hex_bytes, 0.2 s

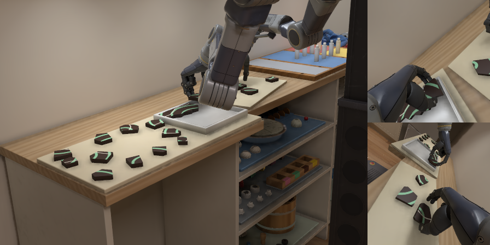R 192 485 1821, -1 100 -1, -74 -2 -68, 64, tips 15 8 124, 23 86 126, 6 87 126, -10 40 66, -22 39 59. L 29 472 1589, -1 100 1, 74 1 -67, 42, tips 15 -17 124, 24 -75 125, 7 -74 125, -10 -42 56, -22 -42 51. Base. Camera 532, -1 34 94, 100 4 0

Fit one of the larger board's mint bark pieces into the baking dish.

80080080080080080055D8008008008008008008008008008008008008008008008117FA852800800800B65800800800800800800800800800800800800800800800800800800
